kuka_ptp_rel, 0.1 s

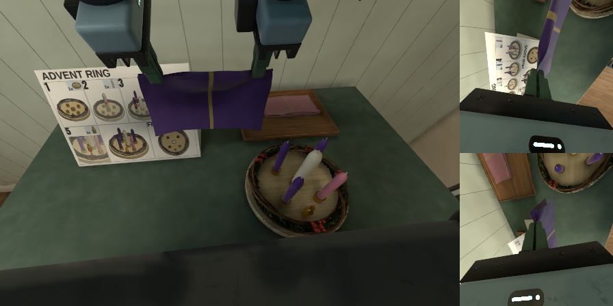R joints 151 28 -95 107 -76 89 -11, 465 -85 361, 34 -1 -94, -94 -1 -34, 2. L joints 152 29 -95 108 104 -89 -11, 461 89 363, 34 0 -94, -94 0 -34, 3. Torso joints 417. Base. Head -6 54. Camera 180 -6 515, 58 -6 -81, -10 -99 0

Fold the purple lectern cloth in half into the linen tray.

R: PTP_REL {A1 0.01, A2 -0.06, A3 0.00, A4 -0.03, A5 0.01, A6 0.01, A7 0.02}
R: GRIP(0.0)
L: PTP_REL {A1 0.00, A2 0.07, A3 0.00, A4 0.05, A5 0.00, A6 0.01, A7 -0.01}
L: GRIP(0.5)
SET_base({forward 3.0, left -16.6, turn_left -0.01})
